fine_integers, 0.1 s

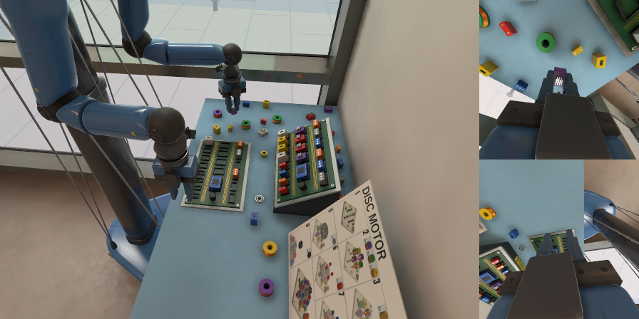R 255 -277 167, 0 0 -100, -100 1 0, 30. L 322 235 75, 0 1 -100, -87 -50 0, 23. Base. Camera 452 -717 761, -8 69 -72, 99 10 0
25545,-27673,16745,22137,-22269,19,3002,32244,23496,7539,-27100,15746,56,2304,0,0,0

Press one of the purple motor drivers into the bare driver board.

25547,-27646,16771,22116,-22266,9,3002,32069,21376,7716,-28259,13727,-15,0,8,8,-1
